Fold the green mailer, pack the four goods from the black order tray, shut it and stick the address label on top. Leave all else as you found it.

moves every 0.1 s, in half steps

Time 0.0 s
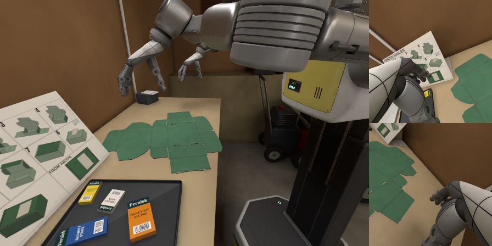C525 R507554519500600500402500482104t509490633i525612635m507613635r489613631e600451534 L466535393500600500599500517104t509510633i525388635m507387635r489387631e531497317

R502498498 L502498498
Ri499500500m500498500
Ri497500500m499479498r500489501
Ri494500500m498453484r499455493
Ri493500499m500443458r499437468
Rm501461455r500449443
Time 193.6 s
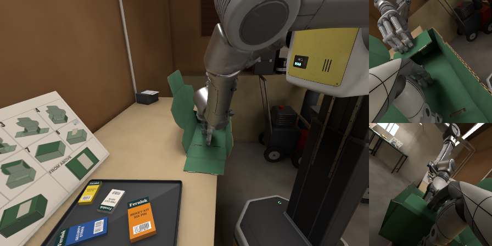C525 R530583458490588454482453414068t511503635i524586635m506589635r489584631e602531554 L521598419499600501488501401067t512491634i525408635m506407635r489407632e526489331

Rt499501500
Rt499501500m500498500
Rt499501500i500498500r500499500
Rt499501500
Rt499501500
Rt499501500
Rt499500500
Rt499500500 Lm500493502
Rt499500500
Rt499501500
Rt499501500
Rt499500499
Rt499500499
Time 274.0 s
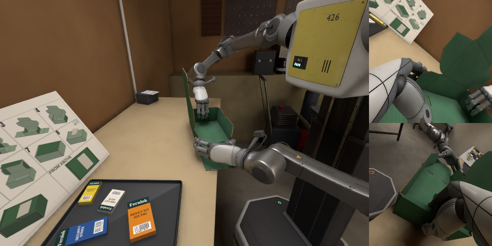C525 R521592467501600504505504400015t516534635i525564635m506565636r489566631e568513551 L524590401494519598600500506104t507524627i525381630m506382632r489383630e624582303

Rt500503499 L502498502t498494502i500504502m500502501
Lt498493503i500504502m500503501r500502501
Rt501504499 Lt498493503i500505502
Lt497493502i500505502m500503501
Rt501504499 Lt497494501i500505501
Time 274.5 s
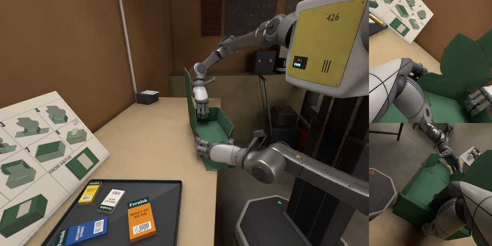C525 R521592467501600504505504400014t516534635i525564635m506565636r489566631e568513551 L524590401494519598600500506104t508517630i525385632m506386633r489385631e624582303

Rt501505499 Lt498487502i500511505m500508503r499503501
Lt497487502i500511505r499506500
Lt496488501i500511504m500507502r500506500
Rt501504499 Lt496488502i500512502m500509500r500507500
Lt495495501i501506501m500504499r500506500
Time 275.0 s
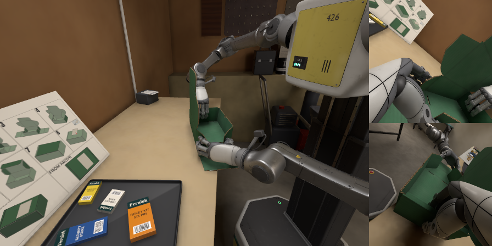C525 R521592467501600504505504400012t516536634i525564635m506565636r489566631e568513551 L524590401494519598600500506089t510503633i525398637m506398636r489394631e625582304

Lt495502500i501500500m500500499
Lt494503500i501499500m500499500r500503500
Lt495495501i501506499m500507500r500505500
Lt496492501r500508500
Lt496492501
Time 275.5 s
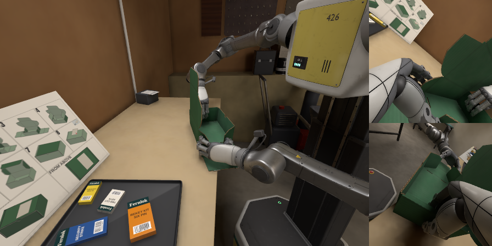C525 R521592467501600504505504400011t516537634i525564635m506565636r489566631e568513551 L524590401494519598600500506085t510503634i526401636m506403635r489404631e625582303

Lt496494501i500503500r500504500
Lt496495500i500504500m501502501r500503500
Rt500502500 Lt496495500
Lt496496500
Rt500501500 Lt496496500m500502500r500502500
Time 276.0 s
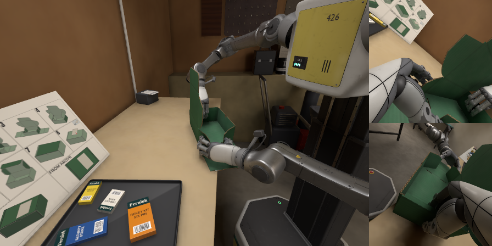C525 R521592467501600504505504400011t516537634i525564635m506565636r489566631e568513551 L524590401494519598600500506079t510500635i526404636m507405636r489407631e625582303

L504500501t496496500i500502500
L503500505502498500500t496496500
L504498509t497496500i500503500
L506498518502498500500t497496500m500502500r500501500
L507500522502496500500t497496499
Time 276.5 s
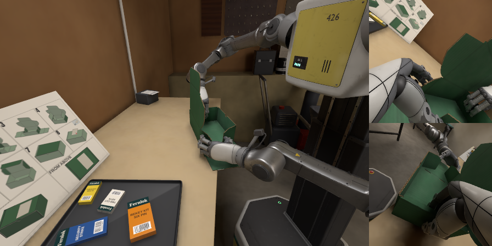C525 R521592467501600504505504400013t516535635i525564635m506565636r489566631e568513551 L525590403493518598600500507076t511498635i526405635m507406636r489409631e626584307

L507500522502496500500t497497499
Rt501503499 L508500520t500496500i499503500m499503499r500502500
L507500516502498500500t500495500i499505500m499504499r500503500
L504500509t500494500m500504500r500503500
Rt501503499 L503498503t500495500i499504500m500504500r500503500
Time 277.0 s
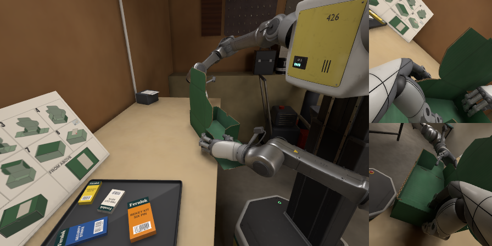C525 R521592467501600504505504400013t516536634i525564635m506565636r489566631e568513551 L526590408490517598599500510066t512492634i525410635m506410635r489412631e630587314

Lt500495500i500504500m500504500r500504500
Rr500499500 Lt500494500i500505500m500505500r500505500
Lt500500499i500497500m500495500r500494500
Lr500492500
Rr500498499
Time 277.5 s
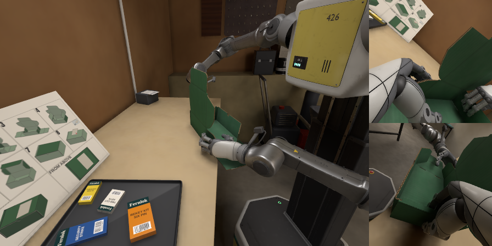C525 R521592467501600504505504400012t516536634i525564635m506565636r489567632e568513551 L526590408490517598599500510065t512489634i525409635m506408635r489409631e630587314

Lt500501500m500499500
hold
Rr500498499
Rr500497500
Rt500501500i500499501m500496500r500499500 Lt500502500i500498500m500498500r500498500
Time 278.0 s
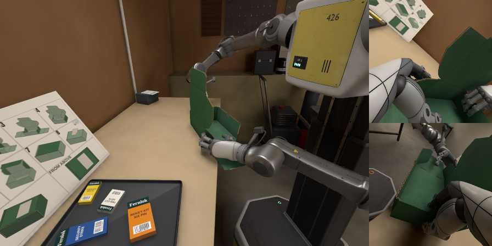C525 R521592467501600504505504400012t516536634i525564635m506565636r489566632e568513551 L526590408490517598599500510066t512490634i525409635m506408635r489408631e630587314

Rt500499500i500497500m500494499 Lt499505500i500494500m500495500r500494500
Ri500495500m500494499r500500499 Lt499508500i500491500m500492500r500491500
Ri500495500m500499499 Lt498510500i500490500m500490500r500490500
Ri500496500r500501500 Lt498511500i500490500m500489500r500490500
Ri500495500 Lt499508500i500492500m500492500r500492500
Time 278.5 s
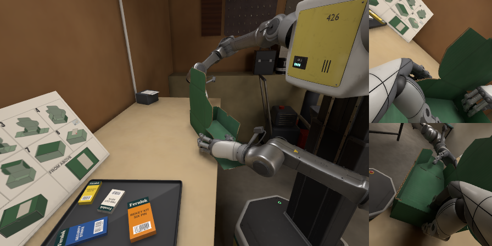C525 R521592467501600504505504400009t516534634i525558635m506562635r489566631e568513551 L526590408490517598599500510094t510504634i525394636m506394635r489394631e630587314

Rt501511497i499495498m500496498
Rt503525491i498489494m500491496r500498499 Li500499500
Rt504536483i496483490m499488494r500496499
Rt504535483i496481490m499487494r500496499
Rt504534483r500496499 L500498498
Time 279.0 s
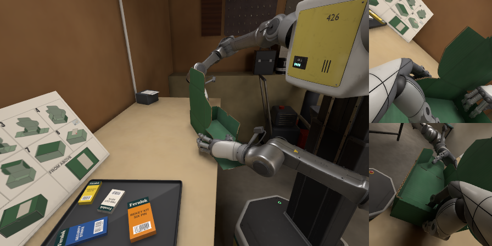C525 R521592467501600504505504400003t517538633i528555634m506560635r489565631e568513551 L526590408490517598599500510098t509506634i525391636m506392635r489391631e630587314

Rt504535483i492484492 L497498493
Rt504534483i494482491 L490498488
Rt504534484i497480490 L485498484500502500500
Rt504534484i500479490 L479496483
Rt503534484 L478496479500502500500
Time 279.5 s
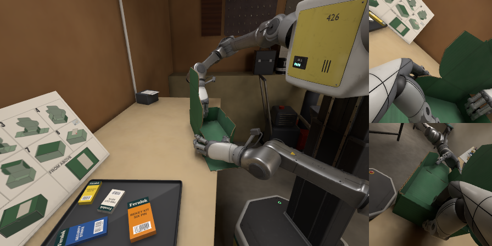C525 R521592467501600504505504400003t517539633i523557635m506560635r489562630e568513551 L522590405491517598600500509099t509506634i525391636m506392635r489391631e625585311

Rt503534484 L483498476500502500500
Rt503534484 L492498472500504502500
Rt503534484 L499498469500504502500
Rt503534484r500498500 L502498466500504500500
Rt503534484 L502496466500504500500
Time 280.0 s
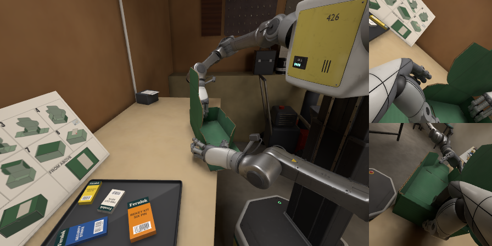C525 R521592467501600504505504400003t517539633i523557635m506560635r489562630e568513551 L520589397494517598600501505099t509506634i525391636m506392635r489391631e620580300

Rt502534484 L502496466500504500500
Rt502534484r500497499 L503496468500504500500
Rt502534484 L505498468
Rt502534484 L509500471500502500500
Rt502534484 L510498474
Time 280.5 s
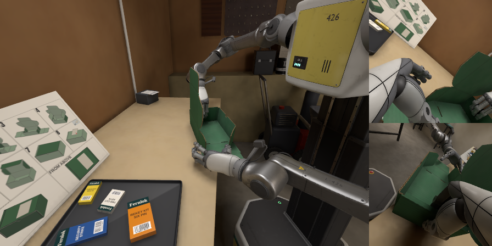C525 R521592467501600504505504400003t517539633i523557635m506559635r489562630e568513551 L521589389497517598600501503099t509506634i525391636m506392635r489391631e617573289

Rt502534484 L510498476
Rt502534484 L508498483
Rt502534484 L507498489
Rt501534484m500489495
Rt501534484 L503500497
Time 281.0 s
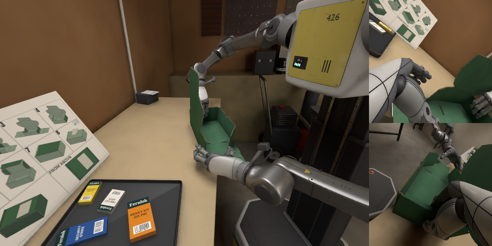C525 R521592467501600504505504400003t517539633i523557635m506559635r489562630e568513551 L522589386497517598600501503099t509506634i525391636m506392635r489391631e618570285

Rt501534484i497480490
Rt501534484
Rt501534483
Rt501534484i495482491
Rt501534483
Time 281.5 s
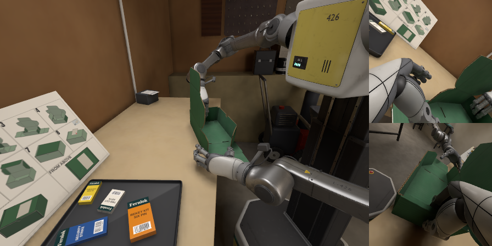C525 R521592467501600504505504400003t517538633i523557635m507559635r489562630e568513551 L522589385497517598600501503099t509506634i525391636m506392635r489391631e618569284

Rt501534484
R502498498t501534484i499479490
Rt500533484i500478489m499491495r500498500
R504498499t500533484i499479489
Rt500534484i496482491r500497499
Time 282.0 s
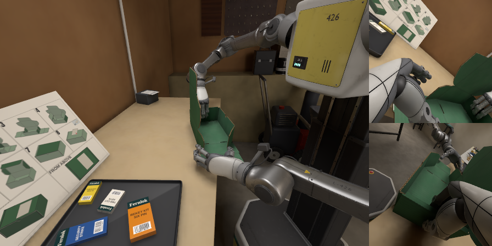C525 R521592467501600504505504400003t517538633i524557635m506559635r489560630e568513551 L522589385497517598600501503099t509506634i525391636m506392635r489391631e618569284

R502498498t500534484
Rt500534484i498481490r500496499 Lt500501500m500499500
R500500498t500533484i499479490r500497499 L505498503t499504499i500496499m500495500r500496500
R502502498t500533484 L510500508500496500500t499507497i500493497m500492498r500492498
R502504498t500533484r500497499 L515500514500494500500t499511495i500490495m500490496r500490496
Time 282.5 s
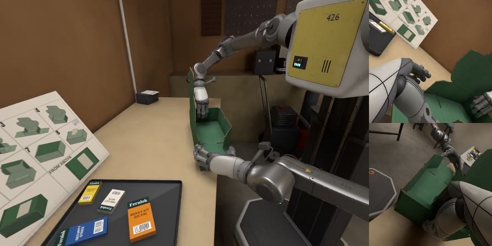C525 R521592467501600504505504400003t517538633i522557635m506558634r489559630e568513551 L523589386496517598600501504104t509510633i525388634m507387635r489386631e620571286

R502508498t499533484 L519500515502494500500t499512494i500489494m500490494r500491495
R502510500t499534484i499480490m500491496 L521502517500494500500t499511495i500489493m500490493r500492494
R502512500t499534484 L520500519500492500500t499511496i500489493m500489493r500492494
R504516501t499534484 L518500520500492500500t499510494i500489492m500489492r500492494
R504518501t499534484m499492496r500497499 L514500521500494500500r500491493
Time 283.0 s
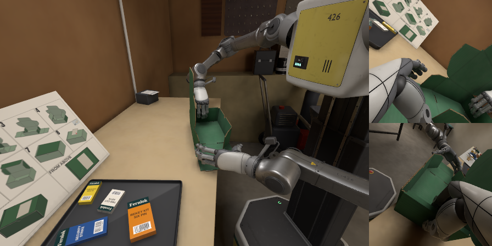C525 R521592467500600504505504400003t517538633i522557635m507558634r489558630e568514551 L528590391490517598599500511104t506529625i525370623m507370624r488372622e632579298

Rt504535483m499491496r500498499 L507498524t500502496i500497497
R504518501t504535483 L501498525t500500498
Rt504535483 L496500526
Rt504535483 L497500524
Rt504535483 L498498518
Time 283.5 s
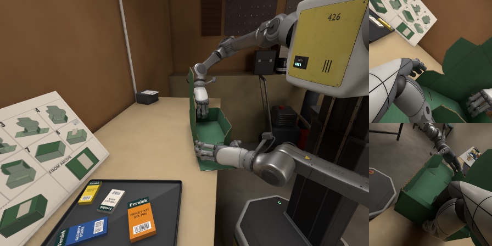C525 R521592467500600504505504400003t517538633i522557634m507558634r489558630e567514551 L528590399489517598599500512104t506531620i525367620m507366621r488366617e633583306

Rt504535483 L499498514
Rt504535483 L500500508
Rt504535483
Rt504535483
Rt504535483
Rt504535483
Rt504535483
Rt504535483
Rt504535483 L500500500
Rt504535483
Rt504535483
Rt504535483 L500498500
Rt504535483
Rt504535483 Lt500499503i500502502m500502502r500501502
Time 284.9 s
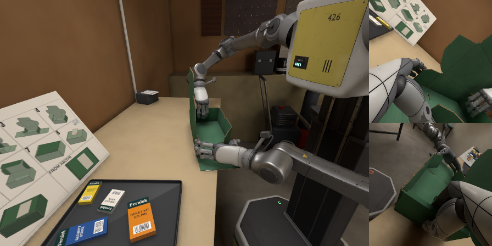C525 R521592467500600504505504400003t517538633i522557634m507558634r489558630e567514551 L527590400489517598599500512104t506531620i525367620m507366621r488366617e633584308

Rt504535483 L502500498t500494506i500506505m500506505r500505505
Rt504535483 L504500499t501491506i500509507m500509507r500508507
Rt504535483 Lt501489505i500511508m500511508r500510507
Rt504535483 L504498501i500507504m500511507r500511507
Rt504535483 Li500498498m500511507r500511507
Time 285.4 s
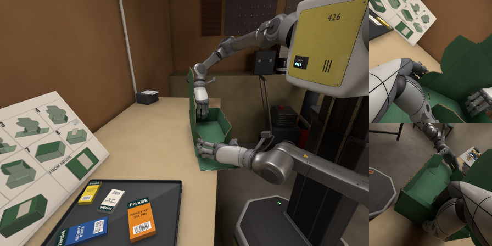C525 R521592467500600504505504400003t517538633i522557634m507558634r489558630e567514551 L528590400488517598599500512104t508519629i525378629m507378631r488378626e633584308

Rt504535483 L504500501t500498500m500500499r500511505
Rt504535483 L504500501t500497501r500511503
Rt504535483 Lt501494503r500501500
Rt504535483 L502498500t501493504r500498500
Rt504535483 L502498502t501492503m500499500
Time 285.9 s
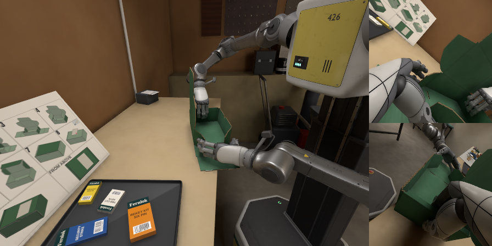C525 R521592467500600504505504400003t517538633i522557634m507558634r489558630e567514551 L528590400488517598599501512104t508512632i525373626m507378630r488385630e634584309

Rt504535483 Lt501491502
Rt504535483 L501500504t502490501
Rt504535483 L501500504t501495500r500501500
Rt504535483 Lt500501500
Rt504535483 L502498502
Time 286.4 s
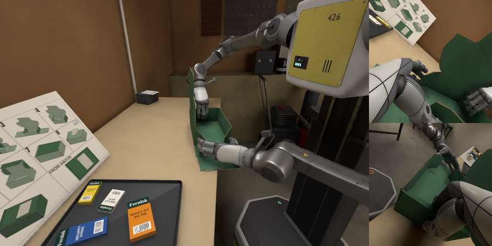C525 R521592467500600504505504400003t517538633i522557634m507558634r489558630e567514551 L529590401488517598599500512104t510501634i525373626m507378630r488383630e634585310

Rt504535483 L503498505
Rt504535483 Lt500499500
Rt504535483 L501500504
Rt504535483 L499500504t500499500
Rt504535483 L499500504
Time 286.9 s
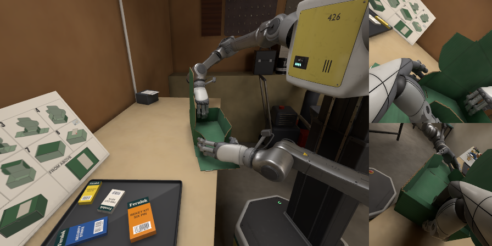C525 R521592467500600504505504400003t517538633i522557634m507558634r489558630e567514551 L529590402488517598599500512104t510503634i525373626m507378630r488383630e634585311

Rt504535483 Lt500501500
Rt504535483 L502500502
Rt504535483 L501500504t500503499
Rt504535483 L501500506t498504499i500504502m500502501r500497498
Rt504535483 Lt499503499
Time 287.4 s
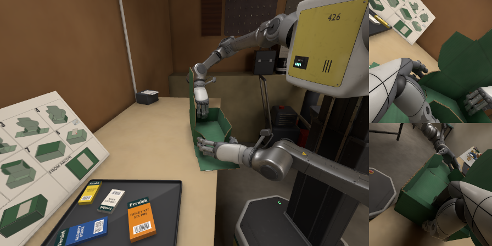C525 R521592467500600504505504400003t517538633i522557634m507558634r489558630e567514551 L529590403488517598599500512104t509506633i525374626m507378630r488382629e634586312

Rt504535483 Lt499501499
Rt504535483 Lt499500499m500502500r500501500
Rt504535483 Lt499500500
Rt504535483 Lt499500500
Rt504535483 Lt499499500
Rt504535483 Lt499499500
Rt504535483 Lt499500500
Rt504535483 Lt499500500
Rt504535483 Lt499500500
Rt504535483 Lt499500500
Rt504535483 Lt499500500
Rt504535483 Lt499500500
Rt504535483 Lt499500500
Rt504535483 Lt499500500
Rt504535483 Lt499499500
Rt504535483 Lt499499500
Rt504535483 Lt499499500
Rt504535483 Lt499500500
Rt504535483 Lt499500500
Rt504535483 Lt499500500
Rt504535483 Lt499500500
Rt504535483 Lt499500500
Rt504535483 Lt499500500
Rt504535483 Lt499500500
Rt504535483 Lt499500500
Rt504535483 Lt499499500
Rt504535483 Lt499499500
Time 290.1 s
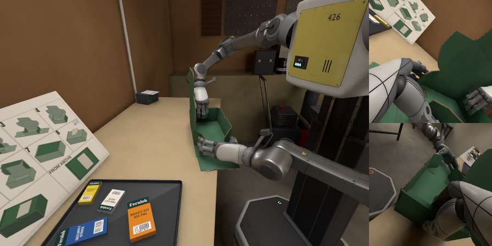C525 R521592467500600504505504400003t517538633i522557634m507558634r489558630e567514551 L529590403488517598599500512104t509507633i525377627m507379630r488381628e634586312

Rt504535483 Lt499499500
Rt504535483 Lt499500500
Rt504535483 Lt499500500
Rt504535483 Lt499500500
Rt504535483 Lt499500500
Rt504535483 Lt499500500
Rt504535483 Lt499500500
Rt504535483 Lt499500500
Rt504535483 Lt499499500
Rt504535483 Lt499499500
Rt504535483 Lt499500500
Rt504535483 Lt499500499
Rt504535483 Lt499500499
Rt504535483 Lt499500500
Rt504535483 Lt499500500
Rt504535483 Lt499500500
Rt504535483 Lt499499500i500502501m500503502r500501502
Rt504535483 Lt501491501i501510504m500504504r500516504
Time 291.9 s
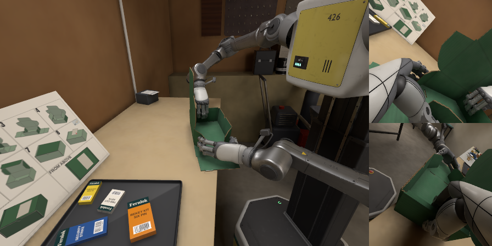C525 R521592467500600504505504400003t517538633i522557634m507558634r489558630e567514551 L529590403488517598599500512104t509507633i525377628m507379630r488381628e634586312

Rt504535483 Lt501490502i502516505m500511504
Rt504535483 Lt501491501i501516504m500516502r500517503
Rt504535483 Lt501496501i500516503m500517502r500516501
Rt504535483 Lt500502499i499516502m500515501r500516500
Rt504535483 Lt500501499i499516501m500513501r501515499
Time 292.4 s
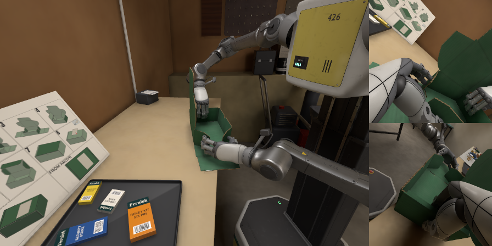C525 R521592467500600504505504400003t517538633i522557634m507558634r489558630e567514551 L529590403488517598599500512081t511497634i526400634m506401635r488408632e634586312

Rt504535483 Lt500497499i499515500m500511500r500506499
Rt504535483 Lt502489500i499512500r500500499
Rt504535483 Lt502486500r500496500
Rt504535483 Lt503481499
Rt504535483 Lt503481499
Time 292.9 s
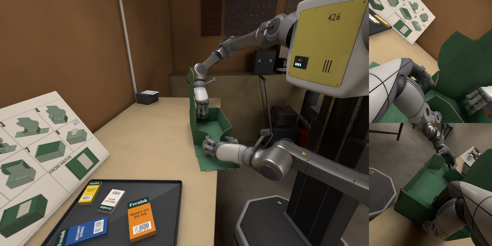C525 R521592467500600504505504400003t517538633i522557634m507558634r489558630e567514551 L529590403488517598599500512058t512487634i525415634m506411635r489412631e634586312

Rt504535483
Rt504535483 Lt500498501
Rt504535483 Lt498512502
Rt504535483 L497498503t496525500
Rt504535483 L494500507500502500500t496524499
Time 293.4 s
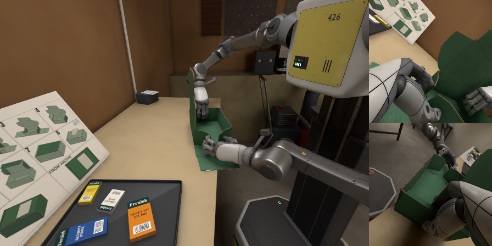C525 R521592467500600504505504400003t517538633i522557634m507558634r489558630e567514551 L528590404488517598599500512056t513486635i525416634m506411635r489411632e634586312

Rt504535483 L490500510500506500500t498514499
Rt504535483 L487500513500508500500t500502500
Rt504535483 L488498518t501492500
Rt504535483 L495500523500502500500t502487499
Rt504535483 L496498526t502489499
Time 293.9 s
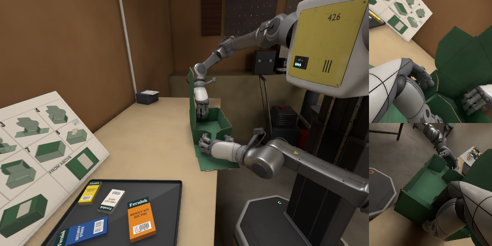C525 R521592467500600504505504400003t517538633i522557634m507558634r489558630e567514551 L526590408493517598600500507064t511494633i525417634m506411635r489411632e627586312

Rt504535483 L496498526t501496499i500499500
Rt504535483 L499498524t499504500i500497501
Rt504535483 L499500524t499506500i501496501
Rt504535483 L499500524
Rt504535483 L499500524
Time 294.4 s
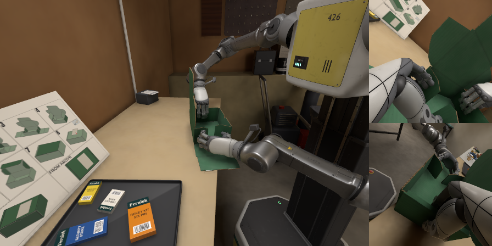C525 R521592467500600504505504400003t517538633i522557634m507558634r489558630e567514551 L525590414493517598600500507065t511494633i525415635m506411635r489411632e626588318

Rt504535483 L497500524
Rt504535483 L497500522
Rt504535483 L498500518
Rt504535483 L501500513
Rt504535483 L501500506m500499501
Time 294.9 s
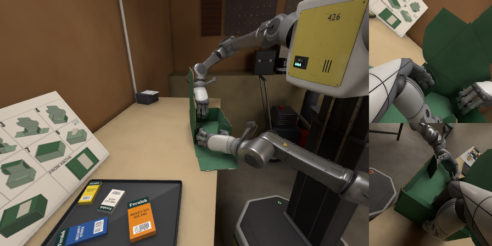C525 R521592467500600504505504400003t517538633i522557634m507558634r489558630e567514551 L524590419493517598600500507065t511495633i525414635m506412635r489411632e626590324

Rt504535483
Rt504535483 Lm500498501
Rt504535483 Lt500498500
Rt504535483 Lt501495500m500498500
Rt504535483 L501500496
